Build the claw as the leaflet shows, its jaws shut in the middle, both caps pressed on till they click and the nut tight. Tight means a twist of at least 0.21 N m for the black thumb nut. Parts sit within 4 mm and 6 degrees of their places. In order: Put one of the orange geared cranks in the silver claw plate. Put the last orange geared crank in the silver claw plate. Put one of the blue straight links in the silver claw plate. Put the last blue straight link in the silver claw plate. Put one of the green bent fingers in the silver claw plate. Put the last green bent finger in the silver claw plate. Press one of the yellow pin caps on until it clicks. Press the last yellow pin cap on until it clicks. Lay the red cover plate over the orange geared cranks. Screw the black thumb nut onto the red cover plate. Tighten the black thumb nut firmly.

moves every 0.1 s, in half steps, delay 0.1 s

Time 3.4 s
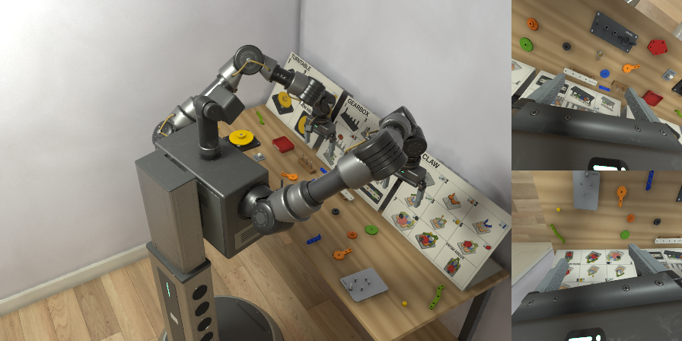C540 R616787556500600500434500575110e580704505 L561806644500600500434500575110e498713649

hold
R500496500 L500496500
R500490500e500490500 L500490500e500490500
R500478500e500478500 L500478500e500478500
R498466499e501466498 L498466499e502466501
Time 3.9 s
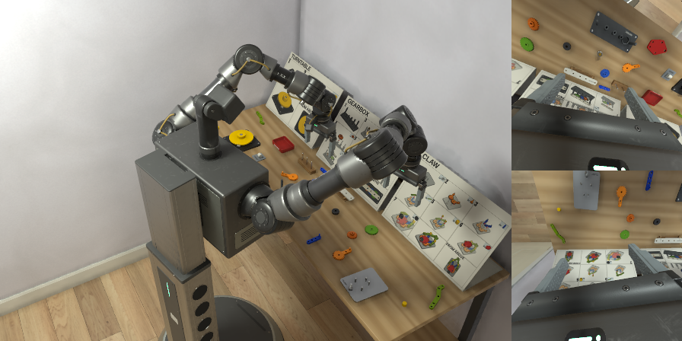C540 R617785556500600500434500575110e580703505 L561804645500600500434500575110e498712649

R498456499e500458500 L498456499e500458500
R497448501e497452501 L498448499e498452499
R499446502e496450502 L500446500e497450498
R500448500e497452501 L500448500e498452499
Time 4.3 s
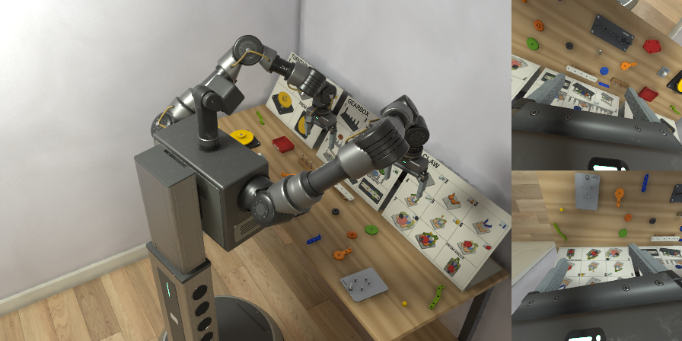C540 R616776556500600500434500575110e580695505 L561795644500600500434500575110e497704649

R500452500e500454500 L499454502e498454499
R500454500e500454500 L500456500e500454500
R500454500e500454500 L500454500e500454500
R500456500e500456500 L500454500e500456500
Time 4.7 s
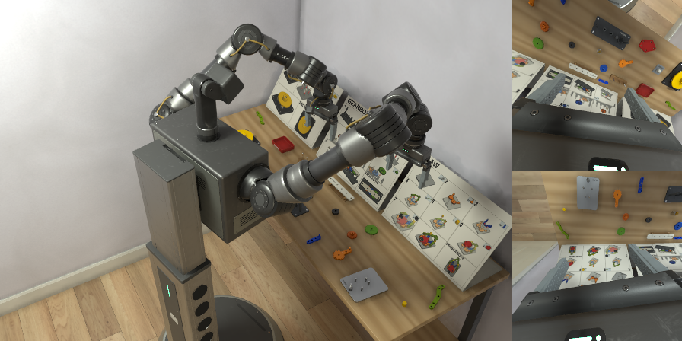C540 R616766556500600500434500575110e579685505 L561785644500600500434500575110e497694649

R500458500e500458500 L500456500e500456500
R500456500e500456500 L500456500e500456500
R500458500e500456500 L500458500e500458500
R500456500e500456500 L498458499e500458500
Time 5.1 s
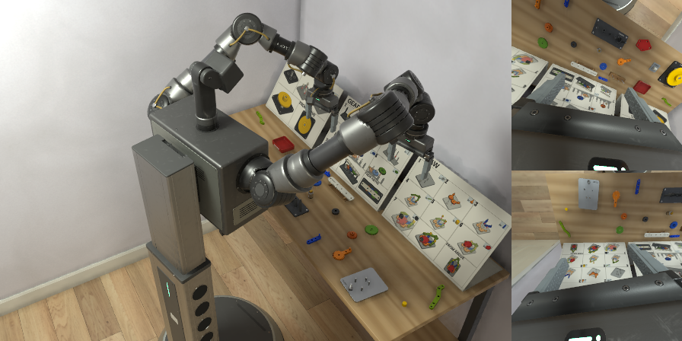C540 R616758556500600500434500575110e579676505 L561777644500600500434500575110e497685649

R498456499e500456500 L500456500e500456500
R497456501e500456500 L499456502e500456500
R500458500e501458498 L499458502e500456500
R500456500e500458500 L498458499e500456500
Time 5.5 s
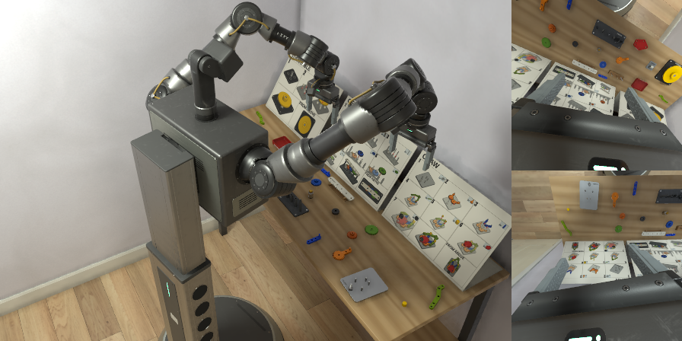C540 R616749556500600500434500575110e579667505 L561768645500600500434500575110e497677649

R500458500e500458500 L500458500e500458500
R500458500e500458500 L500458500e500458500
R500456500e500456500 L500456500e500458500
R499460502e503458499 L498460499e501458503
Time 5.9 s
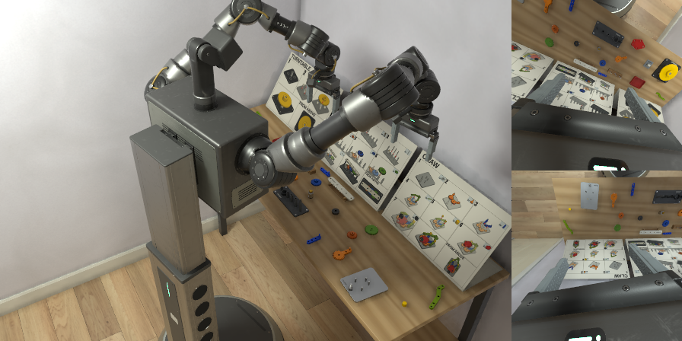C540 R617739556500600500434500575110e579658505 L561759644500600500434500575110e497668649

R497468501e506462499 L498468499e504462505
R498482499e506476499 L499482502e502476504
R500492500
L500498500
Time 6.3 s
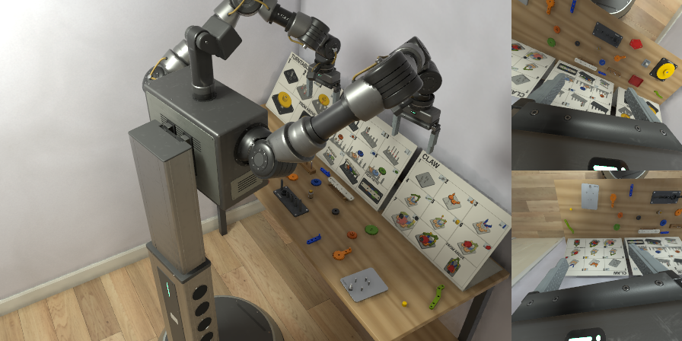C540 R616734556500600500434500575110e580651505 L561753645500600500434500575110e498660649

hold
hold
hold
hold
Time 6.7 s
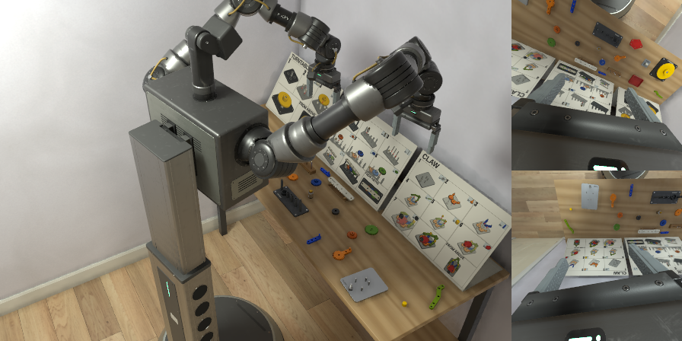C540 R616734556500600500434500575110e580651505 L561753644500600500434500575110e498660649

R500500496
R504500486502504501500
R507500474503508499500
R510500462506510499500
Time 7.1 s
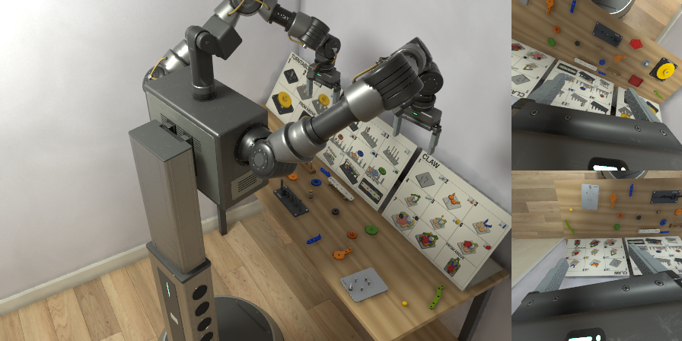C540 R617734555500600500435500576110e580651504 L561753645500600500434500575110e498660649

R511504450506514499500e492508450
R512510437507516500500e491514440
R509514430511518502500e490522427 L500500500
R508522424511520505500e491534418
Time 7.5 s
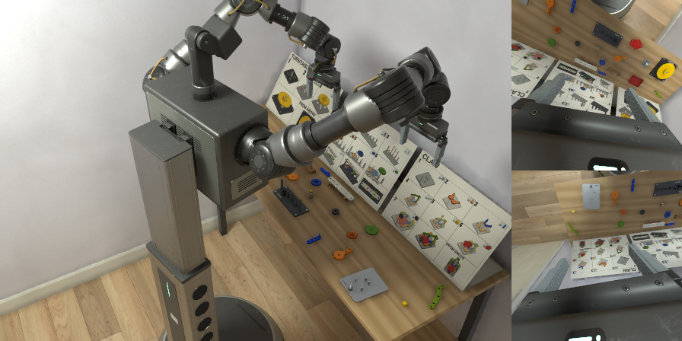C540 R619735544501600505443496582110e579653494 L561753644500600500434500575110e498660649

R503534421513522506500e491544411
R496546424515524507500e490556408
R489560429515524510500e491568406
R481574438516520512500e492582412
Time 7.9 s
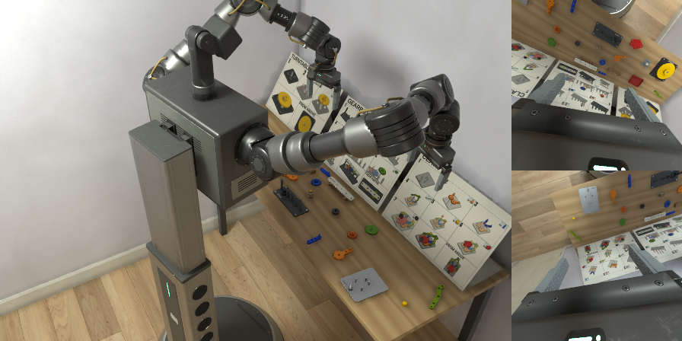C540 R620743528498599516458485589110e577662475 L561753644500600500434500575110e498660649

R475588451517518514500e495596416
R473602464516518515500e499606428
R472612477514518516500e503608443
R469620492512514515500e508610458
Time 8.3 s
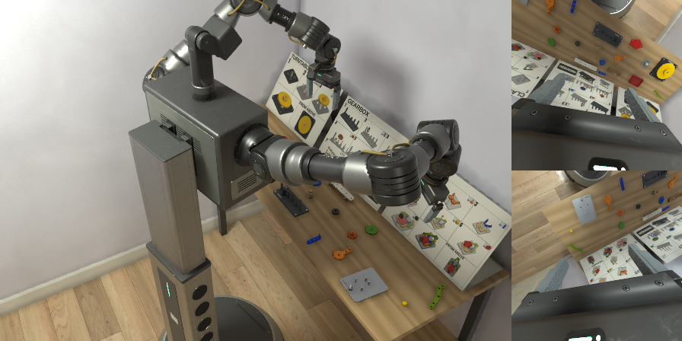C540 R615759519492596527470472591110e576681458 L561753644500600500434500575110e498660649

R464622508509510515500e513612473
R458624525506506513500e519612489
R454620539504502512500e524610503
R448616555502498511500e530606517
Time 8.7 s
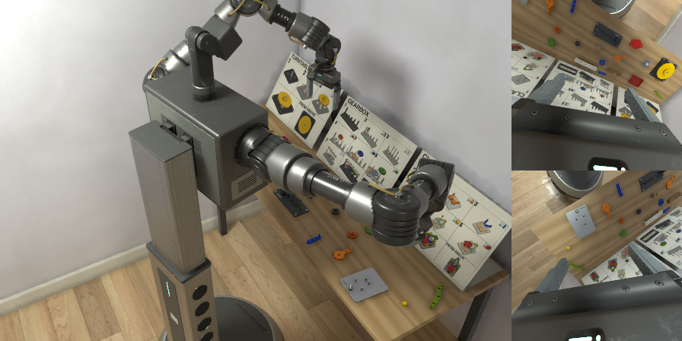C540 R607787521483592535481462591110e578704452 L561753644500600500434500575110e498661649

R445606567501494510500e534598532
R438600574499488509500e537592545
R438588582498484506500e542580557
R437580583496480502500e546570570
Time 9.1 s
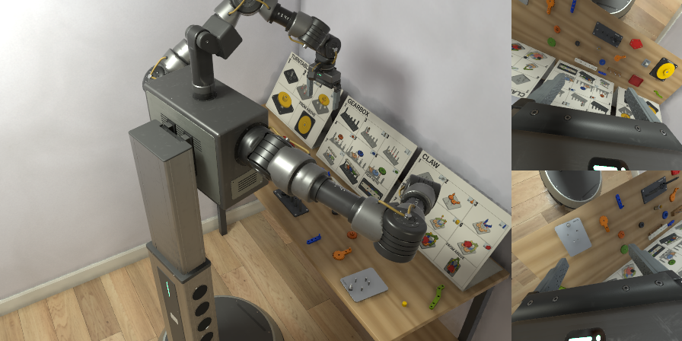C540 R596809535474590534479460589110e585725458 L561753644500600500434500575110e498660649

R441566581496478500500e545556579
R445556574493474496500e545542586
R450548568493474493500e544530590
R458540558492472490500e542518591
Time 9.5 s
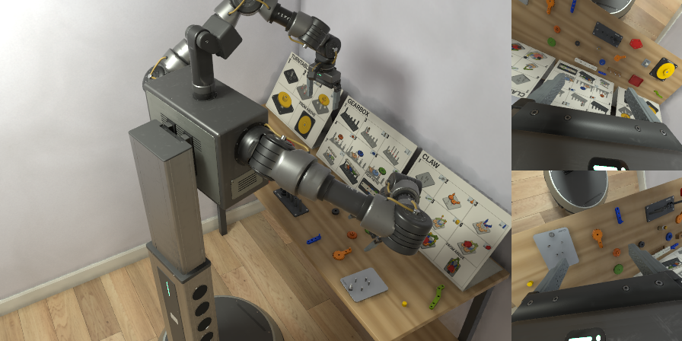C540 R584822551470592526464464586110e594737474 L561753644500600500434500575110e498660649

R466532549491472487500e539506591
R477526540490472482500e536496589
R487518532490474482500e529488585
R494512525490476482500e525482580
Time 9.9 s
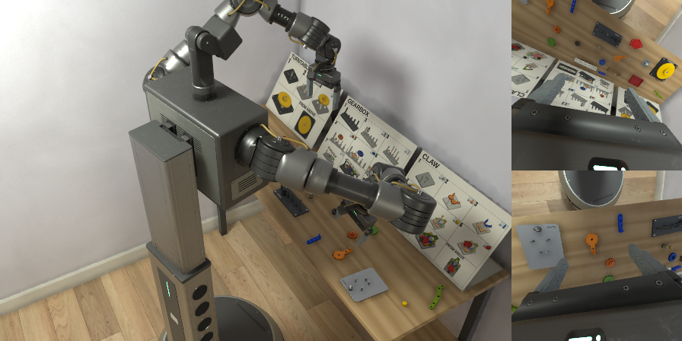C540 R578829561476596515445473579110e602739492 L561753645500600500434500575110e498661649

R503510518491478480500e521476578
R509508513491480480500e518474568
R513502509491482480500e513472561
R516500505492484483500e510474554
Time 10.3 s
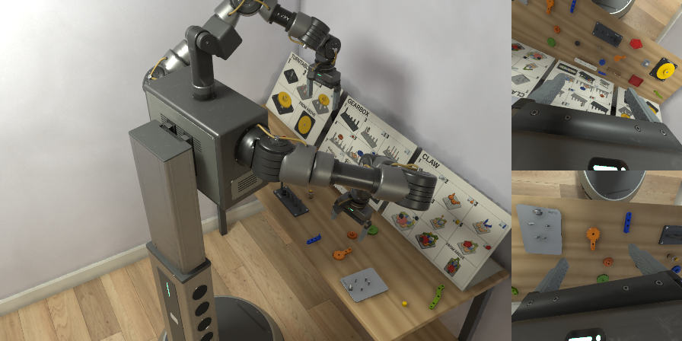C540 R579831564487599506430486570110e607735507 L561753645500600500434500575110e498660649

R517498504494486484500e509474546
R516498501494488487500e505478537
R513496501495492490500e505480529
R512498500498494492500e503486518
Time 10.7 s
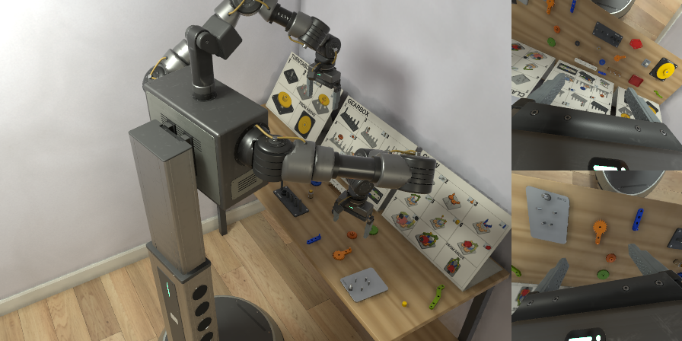C540 R582830565497600501423497564110e608729517 L561753645500600500434500575110e498660649

hold
hold
hold
R499510502498506499479
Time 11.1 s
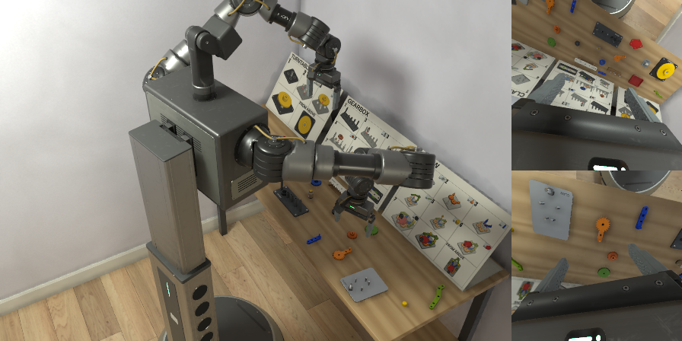C540 R584830565500600501422500562110e609728519 L561753645500600500434500575110e498660649

R500526504498514499460
R500550507500526500460
R502570508500538500460
R500582507500542500500
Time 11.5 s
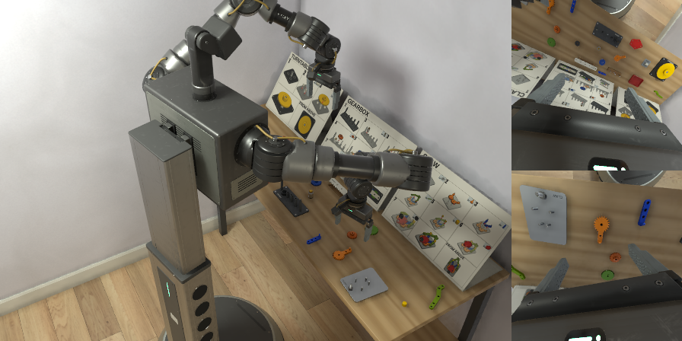C540 R584837566500600500431500572110e608732521 L561753645500600500434500575110e498660649

R498584506500540500500
R498570506501530498460e488548516
R497552505501520498460e490532512
R499528502501510498460
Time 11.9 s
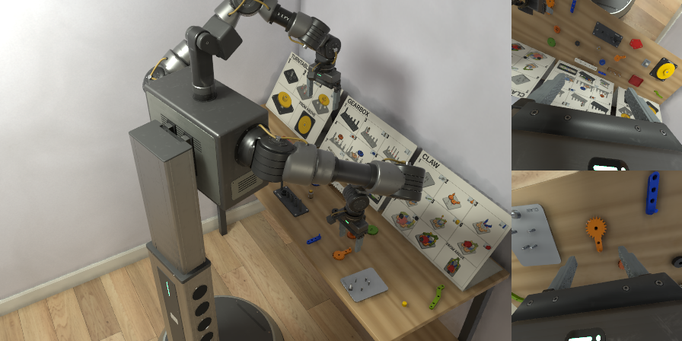C540 R584853567500600499451501587070e606743524 L561753644500600500434500575110e498660649

R500514500500502500467
R502504501
R500502500
hold
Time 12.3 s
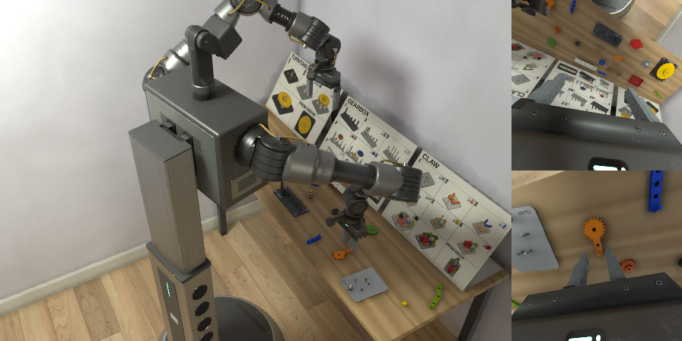C540 R584856567500600499453501588032e605746525 L561753645500600500434500575110e498660649

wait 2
R496508500500502500500
R491518499
R490532501e491530499
R494538501e487540494
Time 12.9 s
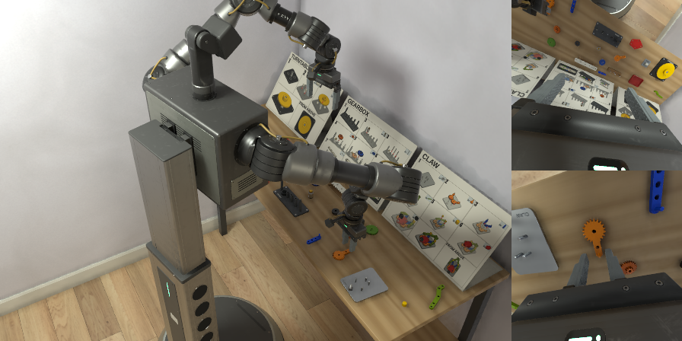C540 R583857567500600499453501588032e604747526 L561753645500600500434500575110e498660649

R496534500
R498524499
R499512502
hold
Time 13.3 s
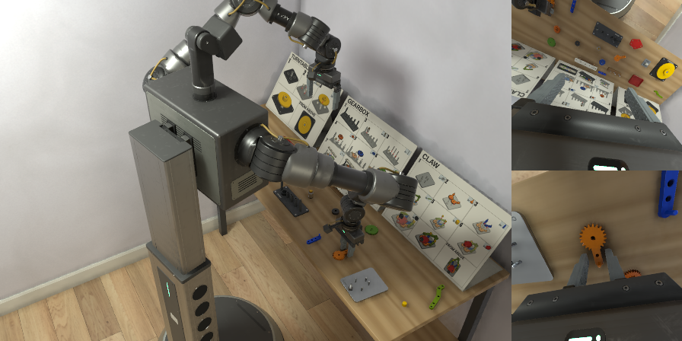C540 R582864567500600499453501588032e602754525 L561753644500600500434500575110e498660649

hold
R500498500500502500469
hold
R501500498500500500500
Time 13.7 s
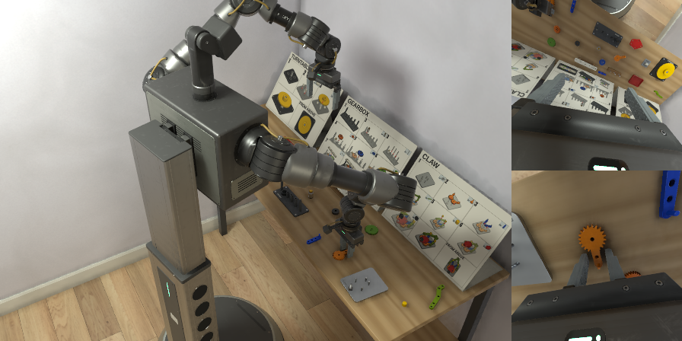C540 R582865567500600499454501589032e602754525 L561753645500600500434500575110e498660649

R498500499
hold
hold
R500500500
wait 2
R500492500
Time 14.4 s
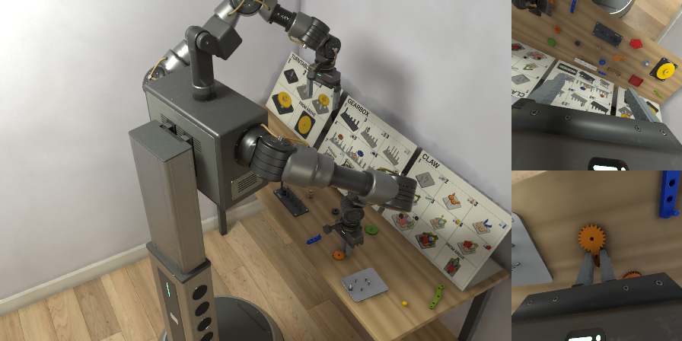C540 R582865567500600499454501589013e602754525 L561753645500600500434500575110e498660649

R500482500
R502464501
R501450498
R504436490500504500500
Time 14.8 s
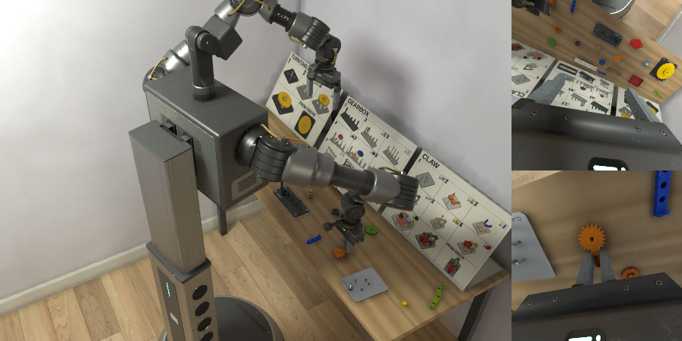C540 R582860567500600499454501589013e603752524 L561753645500600500434500575110e498660649

R507432478500508500500
R516436453500516500500e512452444
R525448428499524502500e508452420
R533464405499534502500e499460395
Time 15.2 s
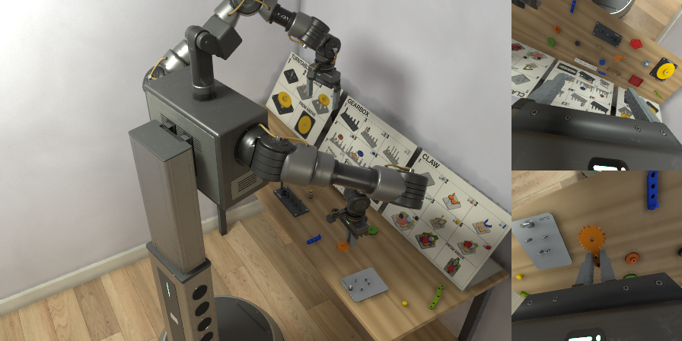C540 R584847560501600500461501592013e605743517 L561753645500600500434500575110e498660649

R538480389500540500500e485468379
R539498383500540500500e474476377
R540514386500538500500e469484390
R535532401500534500500e470496417
